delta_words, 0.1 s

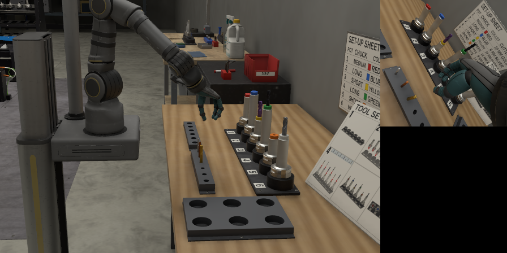R 72 428 1462, 2 100 0, 90 -2 44, 24, tips 13 21 104, 20 58 105, 6 58 106. Base. Camera 616, 1 30 95, 100 -2 0

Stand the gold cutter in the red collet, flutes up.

R left 23 down 50 near 7 ccw 3 tipleft 1 open 1t500499500i500500500m500500500
